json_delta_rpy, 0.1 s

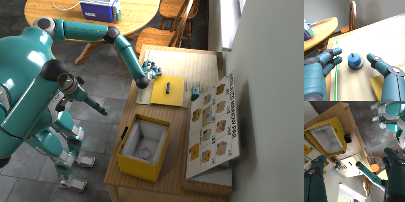R 404 -206 1223, 11 29 -95, -94 35 0, 126, tips 0 -75 146, 12 74 147, -12 74 147. L 549 416 871, 12 94 -33, 93 -22 -29, 55, tips 0 37 146, 12 -35 146, -12 -35 147. Base. Camera 733 -736 1942, -11 63 -77, 98 17 0

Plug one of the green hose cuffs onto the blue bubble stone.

{"left": {"position": {"x": -0.2, "y": -3.4, "z": 9.3}, "rotation": {"roll": -1.4, "pitch": -0.4, "yaw": 0.9}, "grip": 0.43}}
